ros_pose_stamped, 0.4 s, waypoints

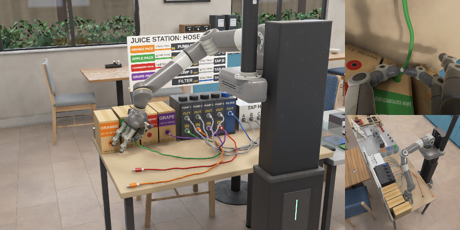R 563 448 851, 28 16 -95, -50 87 0, 8, tips 0 -19 159, 30 94 176, 0 12 160, -30 94 176. Base. Camera -1181 764 1508, 92 -28 -29, -30 -96 -2
pose: {position: {x: 0.5629, y: 0.4484, z: 0.8510}, orientation: {x: -0.253, y: 0.953, z: 0.042, w: 0.160}}
gripper: {position: 0.0079}
thumb: {thumb_x: 0.0000, thumb_y: -0.0190, thumb_z: 0.1591}
index: {index_x: 0.0303, index_y: 0.0944, index_z: 0.1765}
middle: {middle_x: 0.0000, middle_y: 0.0122, middle_z: 0.1603}
ring: {ring_x: -0.0303, ring_y: 0.0942, ring_z: 0.1763}
base: {forward: 0.0000, left: 0.0000, turn_left: 0.000}

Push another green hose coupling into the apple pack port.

pose: {position: {x: 0.5710, y: 0.4565, z: 0.8563}, orientation: {x: -0.259, y: 0.951, z: 0.043, w: 0.164}}
gripper: {position: 0.0000}
thumb: {thumb_x: 0.0000, thumb_y: 0.0010, thumb_z: 0.1470}
index: {index_x: 0.0303, index_y: 0.0943, index_z: 0.1766}
middle: {middle_x: 0.0000, middle_y: -0.0146, middle_z: 0.1414}
ring: {ring_x: -0.0303, ring_y: 0.0934, ring_z: 0.1763}
